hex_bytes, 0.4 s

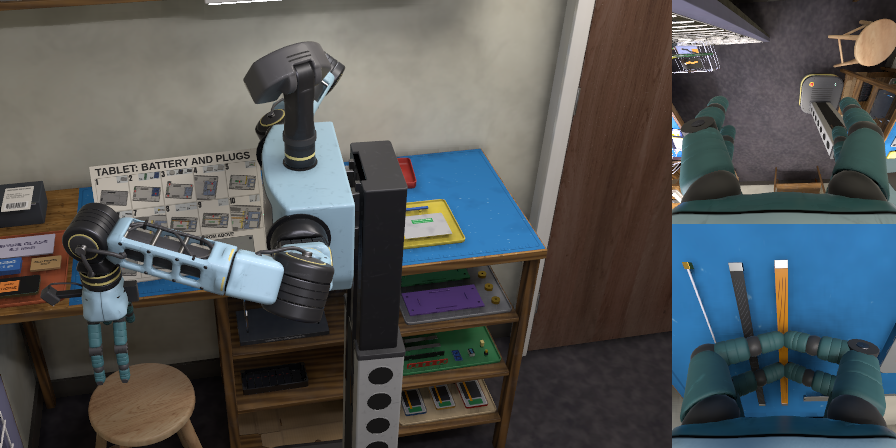R -152 1382 2046, 0 100 0, 18 0 -98, 0, tips 19 -7 107, 19 6 107, -19 6 108, -19 -6 108. L -343 939 967, 0 100 0, -13 0 99, 112, tips 19 66 131, 19 -66 131, -19 -66 131, -19 66 131. Base. Camera 2227, 0 59 81, 100 -1 0

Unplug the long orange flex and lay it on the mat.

8008057FC800800800E638007C881780082880C80082880C8007C68088017F9802800800800000800800800800800800800800800800800800800800800
